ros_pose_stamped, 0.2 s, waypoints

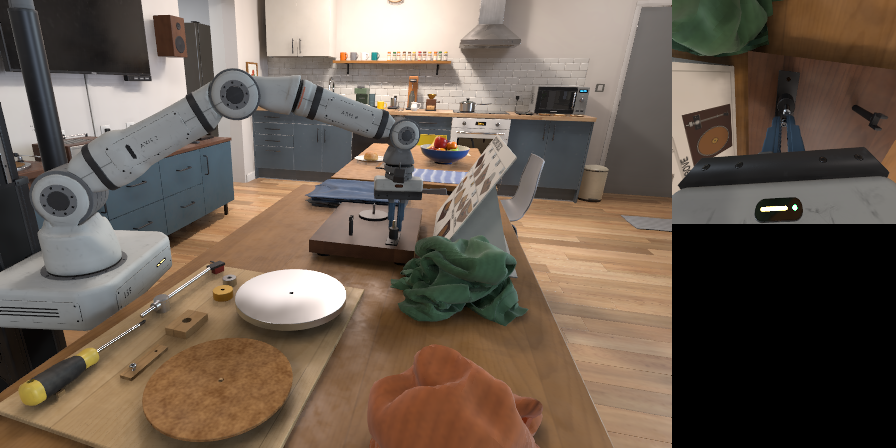R 753 157 71, 0 0 -100, -100 0 0, 8. Base. Camera 649 -790 401, -4 94 -33, 100 5 2
pose: {position: {x: 0.7528, y: 0.1575, z: 0.0706}, orientation: {x: 0.707, y: -0.707, z: 0.000, w: 0.001}}
gripper: {position: 0.0077}
base: {forward: 0.0000, left: 0.0000, turn_left: 0.000}

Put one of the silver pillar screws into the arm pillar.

pose: {position: {x: 0.7531, y: 0.1575, z: 0.0692}, orientation: {x: 0.707, y: -0.707, z: 0.000, w: 0.001}}
gripper: {position: 0.0000}
